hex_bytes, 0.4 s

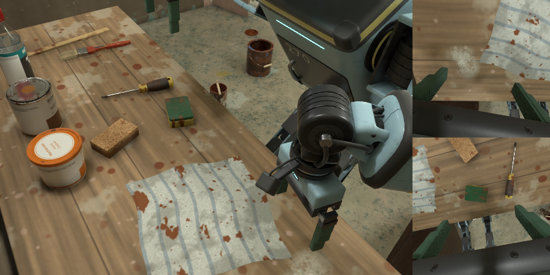R -101 388 816, 0 100 0, -53 0 85, 110. L 155 529 378, 0 100 0, -33 0 94, 110. Camera 672, 0 68 73, 100 0 0

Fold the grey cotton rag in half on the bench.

8008008008008008000007F87FC94E8008008007BE
